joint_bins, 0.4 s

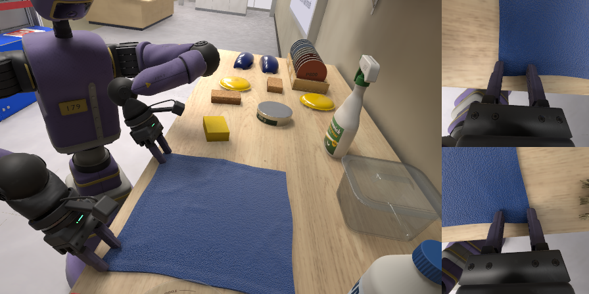R joints 97 32 -90 72 -87 57 -6, 526 -79 17, 38 38 -84, 71 -71 0, 31. L joints 114 34 -105 132 76 -100 -40, 331 121 17, 36 35 -86, 70 -72 1, 31. Torso joints 286. Camera 808 -100 423, -62 53 -58, 59 80 10

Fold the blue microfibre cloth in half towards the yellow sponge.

130 131 127 142 123 126 141 79 128 121 130 119 130 128 125 43 128
